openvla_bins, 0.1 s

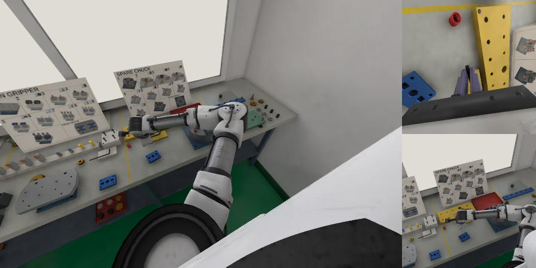R -295 22 735, -22 24 95, -38 -91 14, 7. Base. Head -26 49. Camera 1458, 0 -66 -75

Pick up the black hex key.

128 123 122 128 128 128 1 128 128 128 128 128
